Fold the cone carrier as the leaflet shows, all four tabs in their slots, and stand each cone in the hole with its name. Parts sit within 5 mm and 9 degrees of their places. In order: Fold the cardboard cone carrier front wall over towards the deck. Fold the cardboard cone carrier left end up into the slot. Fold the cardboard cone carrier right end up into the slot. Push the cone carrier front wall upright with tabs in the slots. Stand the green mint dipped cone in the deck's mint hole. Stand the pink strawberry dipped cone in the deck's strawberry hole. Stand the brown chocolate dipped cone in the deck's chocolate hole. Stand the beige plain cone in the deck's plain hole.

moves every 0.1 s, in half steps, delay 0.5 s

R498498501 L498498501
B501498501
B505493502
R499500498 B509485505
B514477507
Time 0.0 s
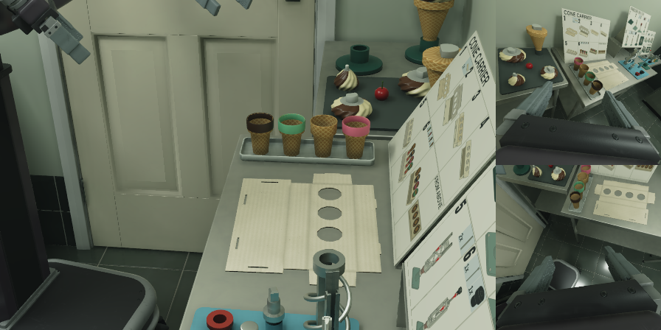C531 R420623568558580515532495405094e378509568 L488632649563543435433488427094e432541683

B519470510
B524463512
B528457514
B531452516
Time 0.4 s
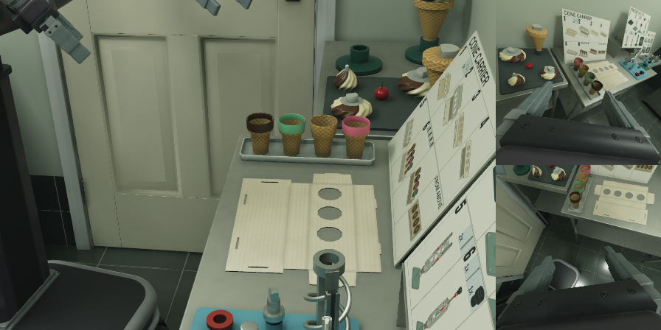C531 R421623568558580515532495405094e379509567 L488632648563542435433487427094e432541682

L501500498 B534447518
B536443519
B538441519
B539439520
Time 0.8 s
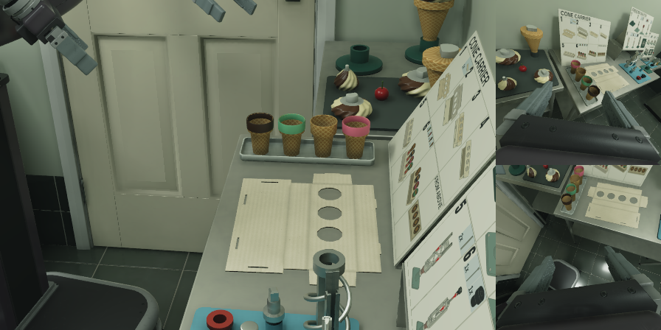C531 R427623553558580517535495406094e384509553 L491632636565543437436488425094e434541670

B540438520
B540438520
B539440520
B538442520
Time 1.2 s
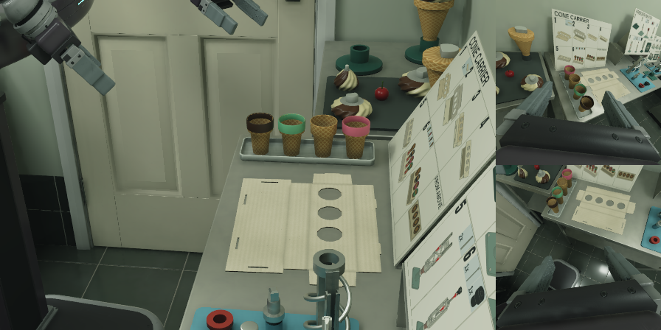C531 R437623531557580520540495408094e394509530 L498632617568543441440487421094e439541649

B536445518
B533449517
B529455515
B525460513
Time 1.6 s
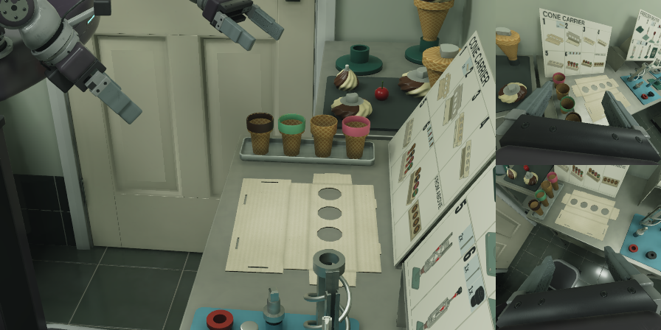C531 R451623506555580523545495411094e408509503 L506632595572543445444488418094e446541624

B521466511
B517473509
B513481506
B508488504
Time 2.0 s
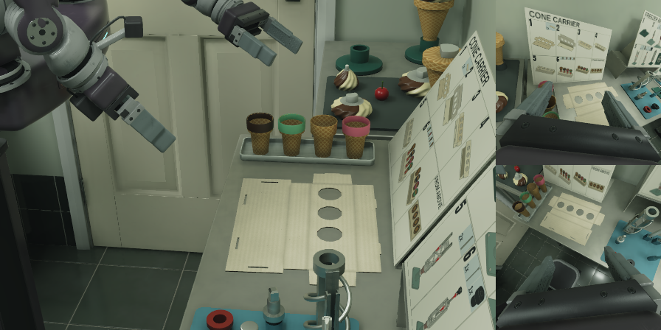C531 R465623484554580527550495413094e422509479 L515632576574543449449488415094e453541602

hold
hold
hold
hold
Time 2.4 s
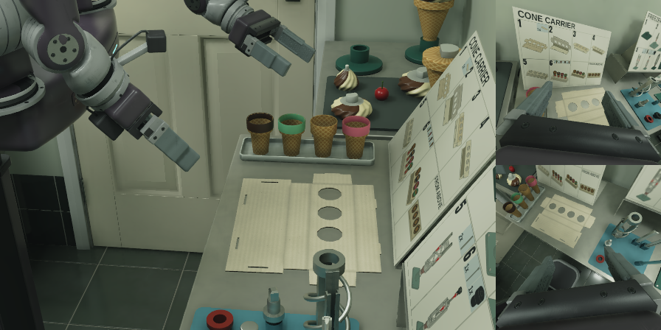C531 R473623472553580528552495415094e431509464 L520632566576543451451488414094e458541588

hold
hold
R499502498 L499502498
R498512501e500514500 L498512501e500514500
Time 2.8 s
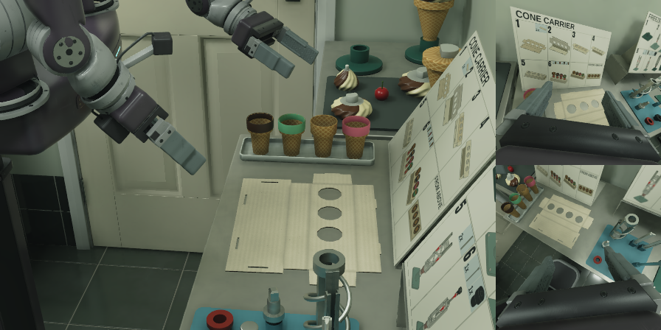C531 R474623471553580528553495415094e433509461 L521632565576543451452488413094e459541585

R498528501e500530500 L498528501e500530500
R498542501e502544499 L498542501e500544500
R500548500e503550497 L500548500e502548501
R500548500e500548500 L500546500e500548500
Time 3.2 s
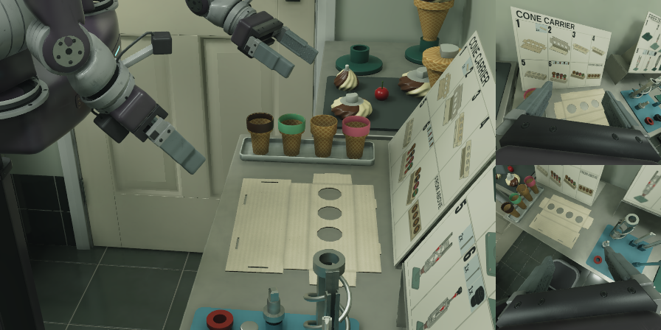C531 R474623471553580528553495415094e433509461 L521632565576543451452488413094e459541585

R499536498e493538504 L500536500e498538499
R498518499 L498518501
hold
hold
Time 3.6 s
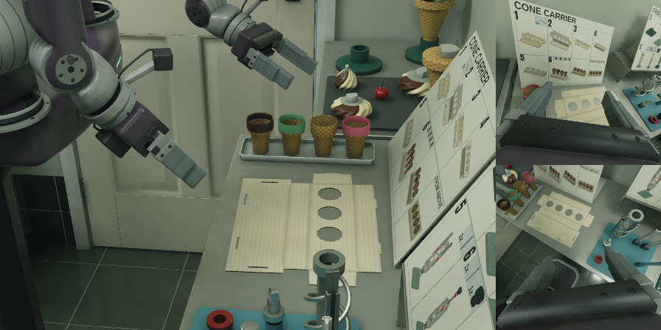C531 R474630471553580528553495415094e434514460 L521639565576543451452488413094e459547585

hold
hold
L499498498
L501500496499498502500
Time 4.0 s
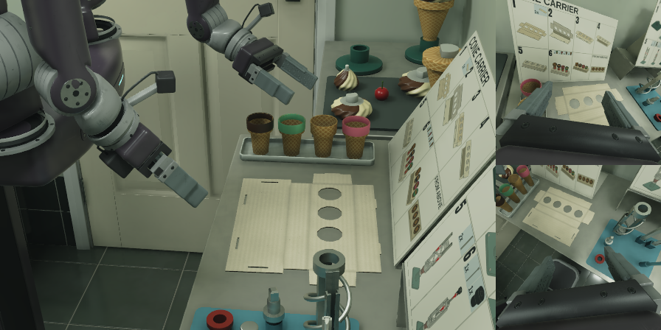C531 R474636471553580528553495415094e433522461 L521646565576543451452488413094e459555585

L504502493494498506500
L509504487487496512500
L515506479481492518500
L520508471476488524500
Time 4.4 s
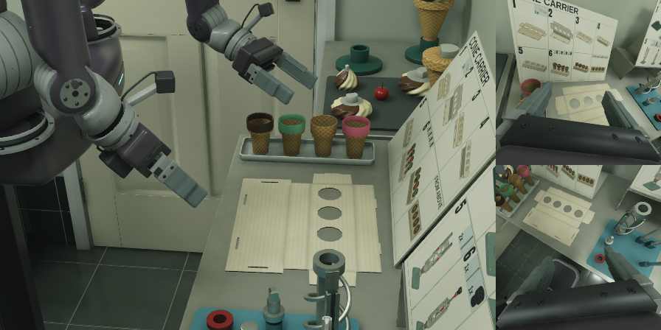C531 R474637471553580528553495415094e433522461 L521646565576543451452488413094e459555586

L523512464472486531500
L525514457467484537500
L528516448464480540500
L529518437461476545500
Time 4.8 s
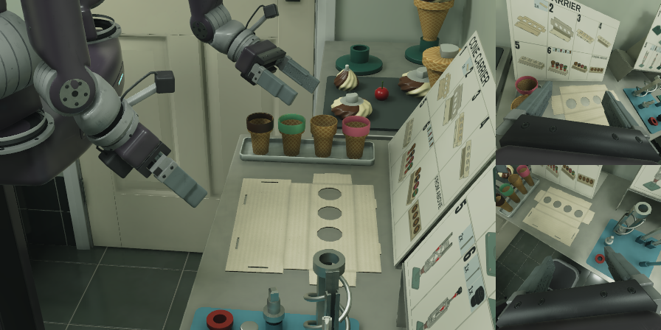C531 R474636471553580528553495415094e433522461 L523646563575544450455479413094e461555585

Re498500501 L530520434461470551500e545498457
L537522457460452556500
L549520510462424560500
R498498501 L552512568461394564500
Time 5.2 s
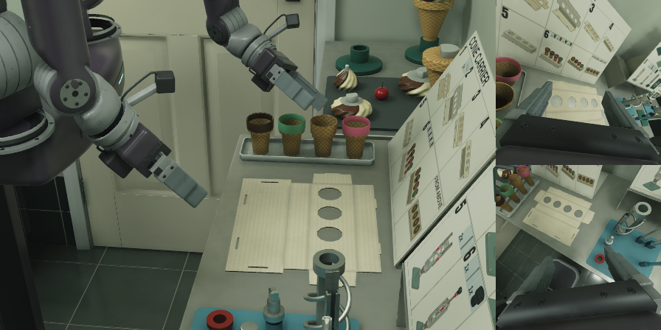C531 R474636471553580528553495415094e433522461 L528649555569550448472452417094e466554581

L543504600456372563500
L524500606452360561500
L497498595447352558500
L476492580445346554500
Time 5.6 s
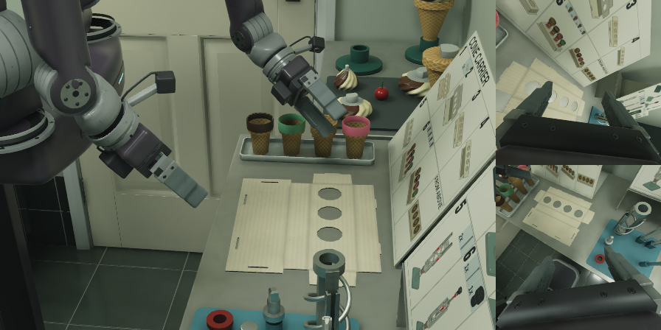C531 R474637471553580528553495415094e433522461 L536654545563561451518428433094e475554573

L457486559445344552500
L443480532442344549500
L436472503441348547500
L436464475443356547500
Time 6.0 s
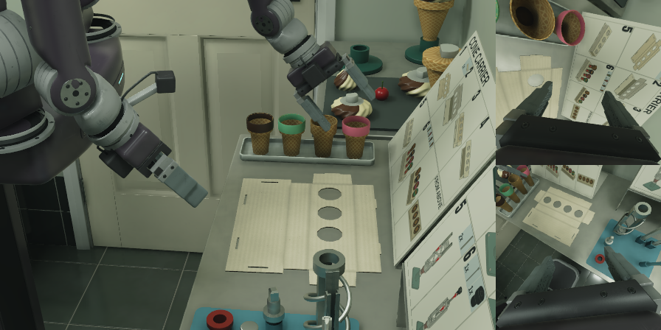C531 R474636471553580528553495415094e433522461 L544656564559579485581441508094e478549571

L441458451446366548500
L451450433447378547500
L460444424449392547500
L469440424453406546500
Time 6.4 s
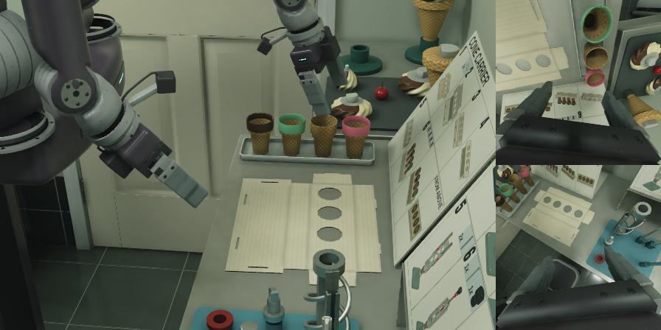C531 R474637471553580528553495415094e433522461 L535653573531595501529489595094e479541570

L478438427456420542500
L484438434460434539500
L490444445466448533500
L493454456473462527500
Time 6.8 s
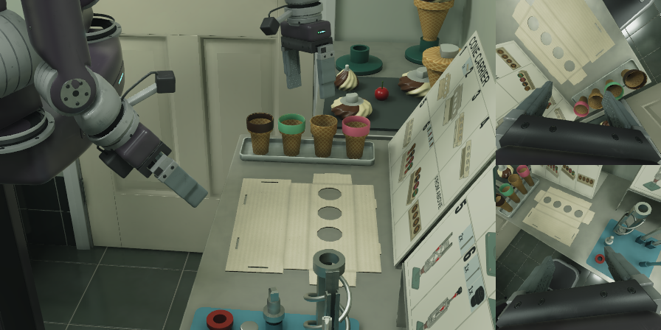C531 R474636471553580528553495415094e433522461 L525646564508598485447517583094e476535571

L495466468479474519500
L497478482486486510500
L498488494493494504500
hold
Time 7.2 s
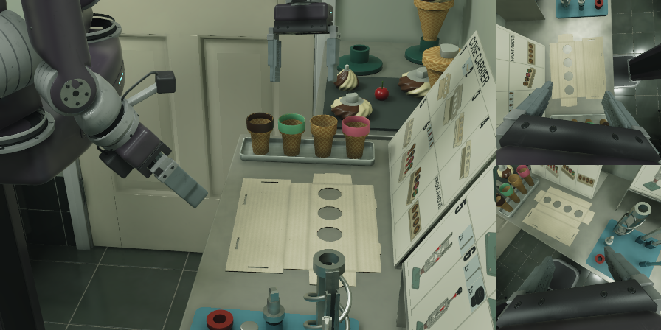C531 R474636471553580528553495415094e433522461 L520632548496589454404510527094e474532571

L498498501500500500500
hold
R499500502500500500492 L498502501
R501518516500492500500 L507520496
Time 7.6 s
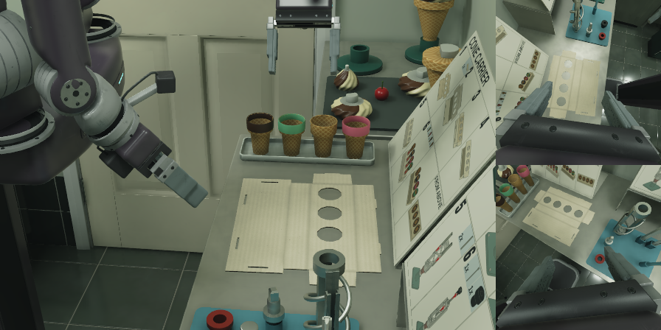C531 R474636471553580528553495415094e433522461 L519626542494582443401500510094e473531571

R502540535501484502489 L518542490500500500495
R505560551501476504500e568552496 L529566485e522522497
R508570560502472506489e588564501 L536580481500500500492e527528494
R507576565501470504500 L539588478
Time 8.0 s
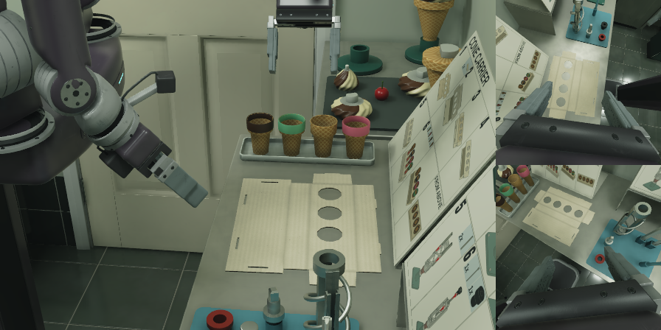C531 R474637471553580528553495415094e433522461 L520626542494582443400500510094e473531572

R506578563503470503492 L539590478498500501488
R510580560504474501500 L538588480
R510582555506478498500 L536586481499500498497
R516584547510484493500 L537586478
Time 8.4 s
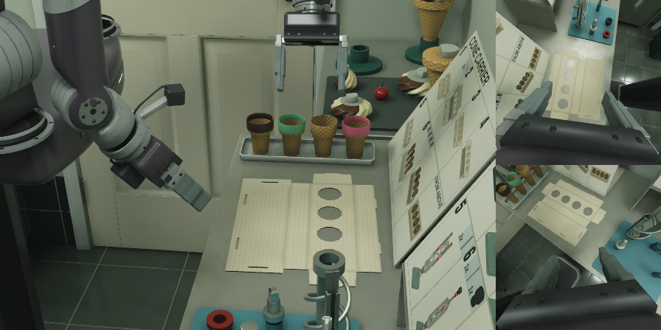C531 R475644477549580534561496421075e441529460 L523634540494582443400500510094e479536571

R522584539515490489500 L537588478501498498497
R523576528517496488500 L539586478
R518560519514498490497e510586497 L537584478e514554492
R509534510508500493497 L532574482
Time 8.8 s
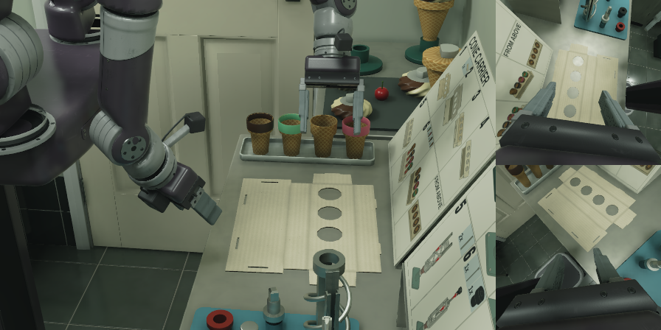C531 R478663492538581545577499436056e458545464 L532655535493582443401499510079e491552569

R501512504 L525562486
L514536492
L505512496499498498497
Re502500499 Le488514502
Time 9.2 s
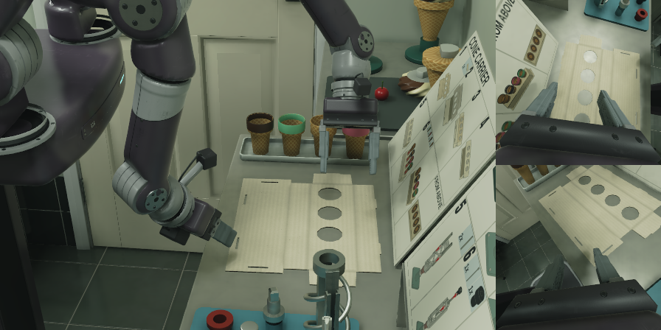C531 R483680500539573556581501442056e468567466 L540673530493582443401499510076e498571566

hold
hold
hold
hold
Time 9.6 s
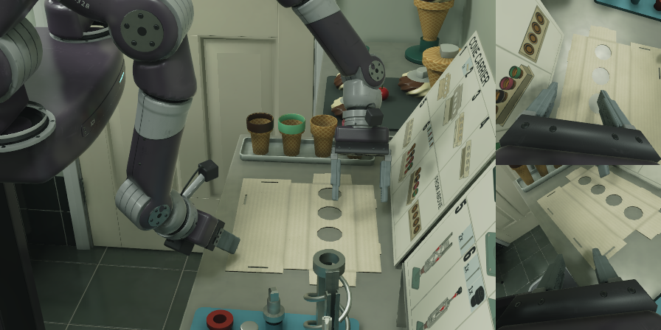C531 R484683501541571557581500442053e468573466 L545684528494582443401499510076e502585564

L498498501
hold
hold
hold
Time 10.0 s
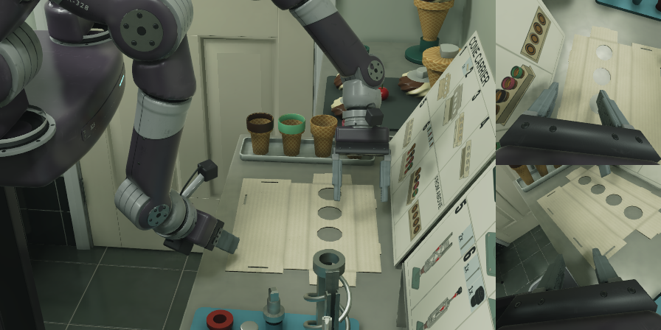C531 R484683501541571557581500442053e468573466 L545684528494582443400500509073e500586564

hold
L496496501
hold
R498496501
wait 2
R496520501 L499516502
R493538504499502498500 L497534505
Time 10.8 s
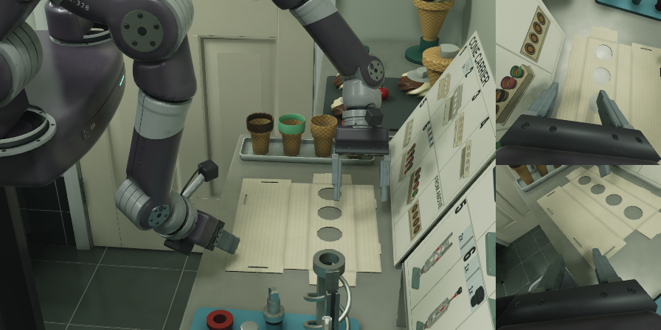C531 R484683501541571557581500442053e468573466 L545684528494582443400500509073e501586564

R493538504 L497536505499500498500
R496526501 L499524504
R498520499 L499516502
R496518499 L498514501500500500500
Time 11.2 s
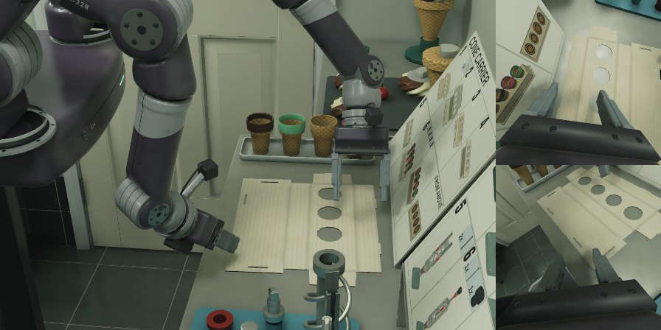C531 R484683501541571557581500442053e468573466 L545684528494582443400500509073e500586564

R496518499
hold
hold
R496516501 L499506498502500499496
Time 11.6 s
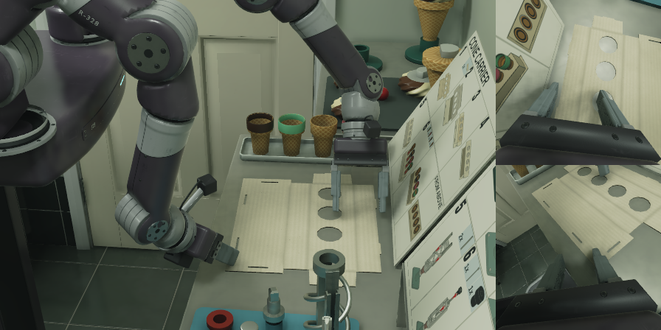C531 R483690501542570557581499441053e469580467 L545691529495582443400500510073e501592564

R496516501
L499506498501500498496
hold
L501506498500500500496
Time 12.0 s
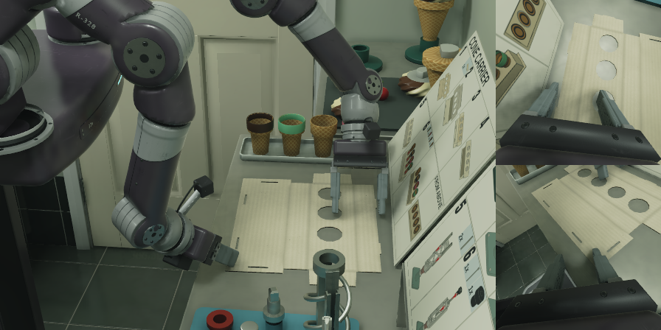C531 R483690501544569557581497441053e469582466 L545691529494582443400500510073e501595565

hold
L501506498499500498496
hold
L501506498502500499496
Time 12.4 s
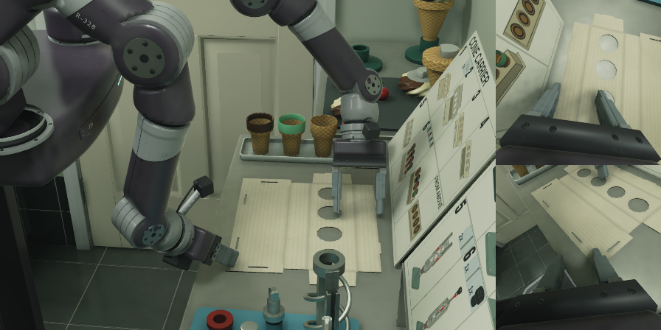C531 R483690501544569557581497441053e469582466 L544691529495582443400500509067e501594565

hold
L501506498499500498505
hold
hold
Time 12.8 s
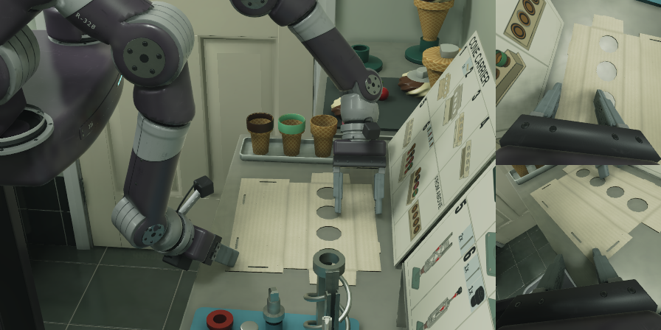C531 R483690501544569557580497441053e469582466 L544691529494582443400500509062e501594565

R496514501 L499488498499500484500
R496510501e481502506 L497468497497500470500
Re482500503 L493456498497500463500
R496510501 L489456499498500465500
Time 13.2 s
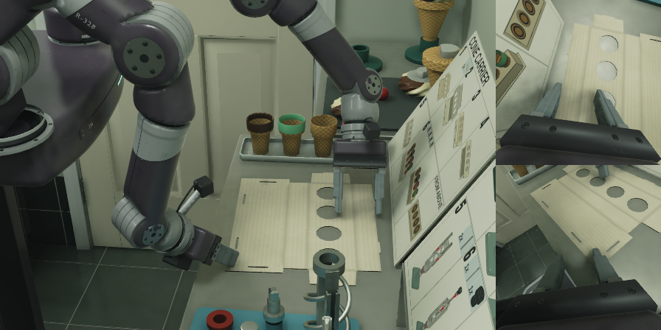C531 R483690501544569557580497441053e469582466 L545691529494582443400500510062e501594565

R496510501500500506500 L486462502496502466500
L484460501494502466500
L481462499496502466500
L479462500496504466500
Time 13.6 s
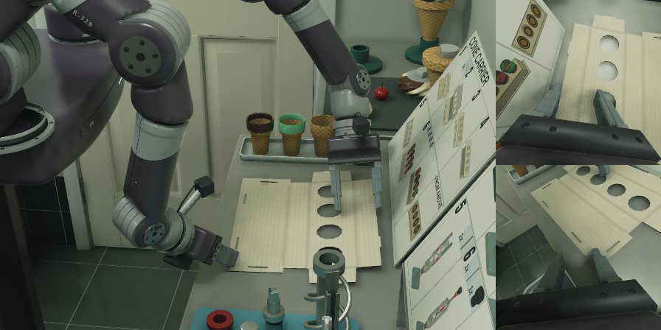C531 R484690501544570557581498441053e467582466 L544688529506581442402515509062e499588565

L477464499496504466500
L473466500496504466500
L470468499496502466500
L475474499497502470500
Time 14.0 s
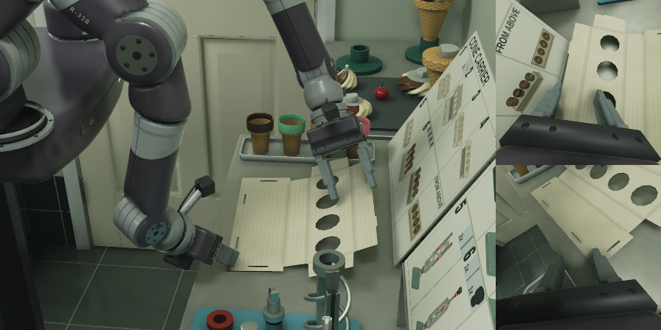C531 R484690501543570557581498441053e466581467 L542681529525576440408537508062e493576565

L493494498499502496500
L513518496501504523500
L524532495503502537500
L524534495505500538500
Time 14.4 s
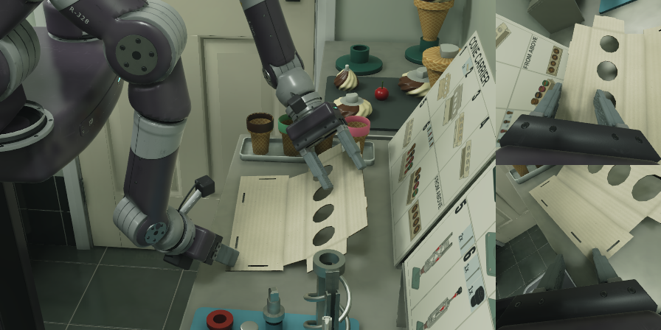C531 R484690501543570557581498441053e466581467 L537672530546564439423563507062e484572566

L520532496505500538500
L518534497505500538511
L513536496505500538500
L510538497505500538522
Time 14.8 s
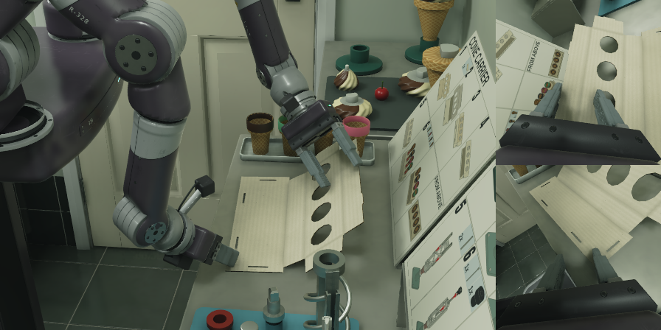C531 R484690501544570557581498441053e466581467 L537673530544564437421561507062e482572567

L508536498505500536500
L504534499505500538500
L500528500505498538500
L496524501505498536500
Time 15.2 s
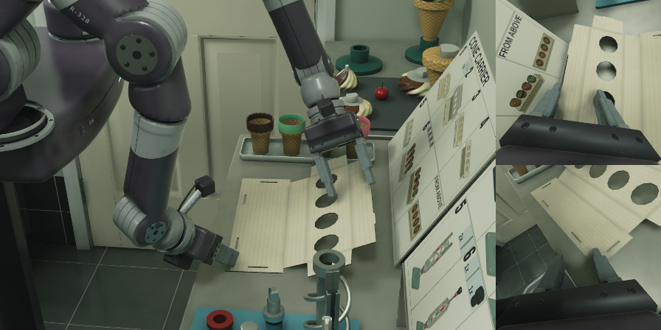C531 R484690501543570557581498441053e466581467 L542680529523576440407536509073e492575566

L496514501503498522500
hold
L500500500500500500500
hold
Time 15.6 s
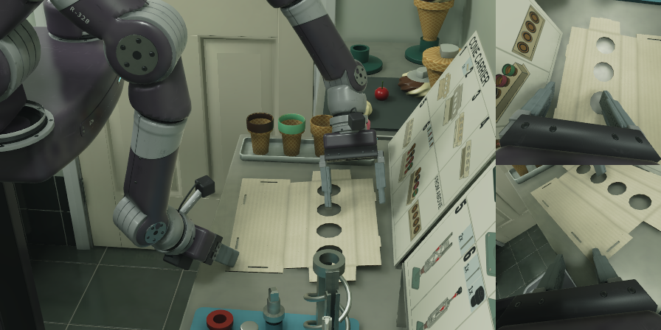C531 R484690501543570557581498441053e466581467 L543688529501582442401509511086e499584565

hold
hold
hold
hold
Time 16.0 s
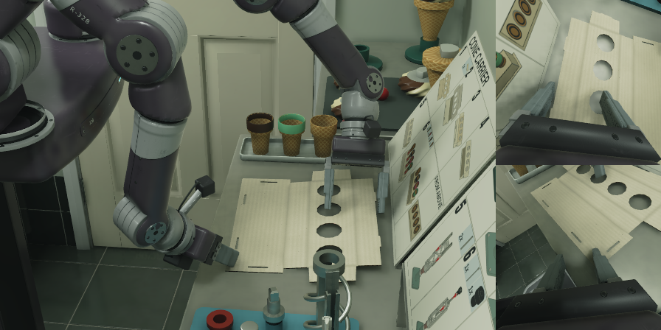C531 R483690501543570557581498441053e466581467 L543690529490582443401495510086e501592564

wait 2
L494496500
L486490502500498500500
L482474501499498496500
L482458501500500492500
L479450500499502490500
L475448499499502490500
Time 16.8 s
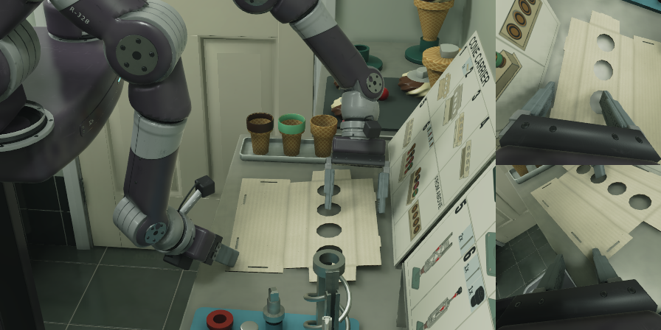C531 R484690501543570557581498441053e466581467 L543690529490582443401495510086e501593564

L466446500498502488500
L458444500497502484500
L450446501496502480500
L442448501497502478500
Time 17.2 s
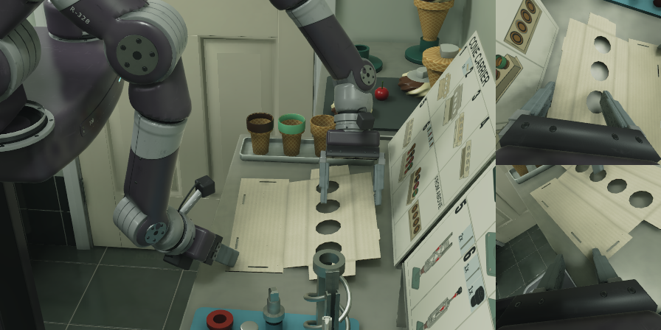C531 R484690501543570557581498441053e466581467 L541687530493582443400498508086e500584565

L434456501498502473500
L430466502497504470500
L426476504498504471500
L424484504499502475496
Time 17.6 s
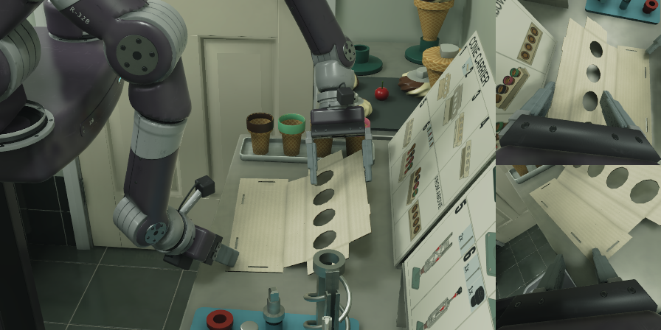C531 R483690501543570557581498441053e466581467 L535674530504582442401510508086e496568565

L420490505500502485495
L421492507499502498500
L426490506501502518500
L435490505502500533500
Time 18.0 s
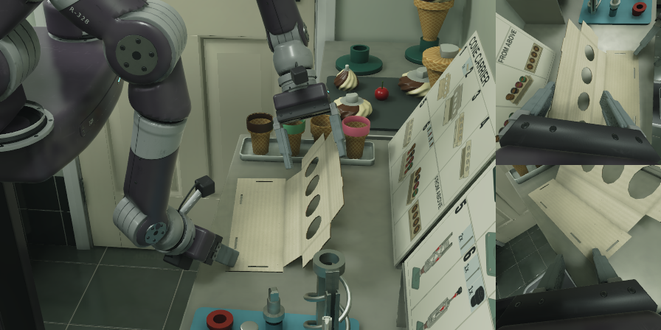C531 R483690501543570557581498441053e466581467 L523664531521578441405531508086e484555567

L445496504504500541496
L453502504503502543500
L461508503503502543496
L471510502503500539500
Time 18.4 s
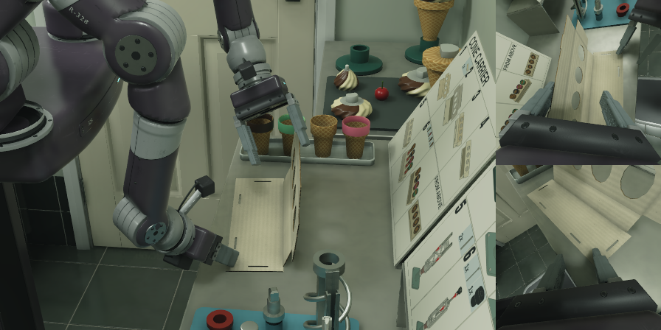C531 R483690501543570557581498441053e466581467 L507661533529574440410542508086e473551568

L481506499504500526496
hold
L498500499501502502496
hold
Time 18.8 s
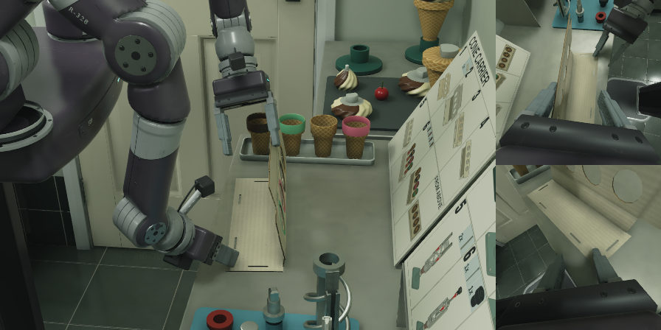C531 R483690501544570557581498441053e466581467 L496659534510581442402519509077e474545568

L500500500500500500496
hold
L500500500500500500496
hold
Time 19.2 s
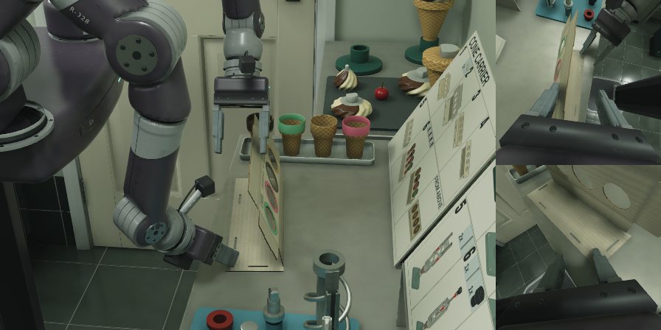C531 R484690501543570557581498441053e466581467 L491661534495582443400500509070e479546567

L500500500500500500496
hold
L500500500500500500496
hold
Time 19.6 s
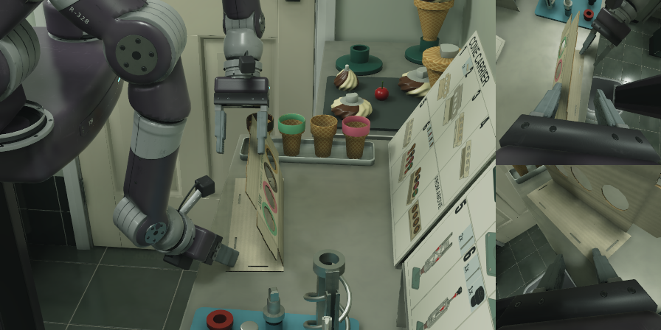C531 R483690501543570557581498441053e466581467 L492661534495582443400500509062e479546567

L499498498500500500496
hold
L498500501500500500496
L498500501
